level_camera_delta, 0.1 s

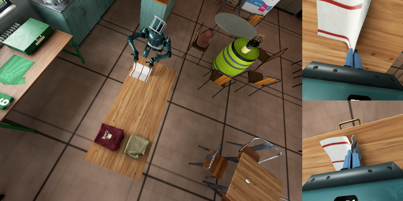R 3 1794 1344, -2 100 -6, 34 6 94, 3. L 251 1795 1251, -2 100 -6, 35 6 94, 2. Base. Camera 2724, 14 93 35, 99 -15 0

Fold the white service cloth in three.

R494491486498500501499 L494491485498500500499 B500500500
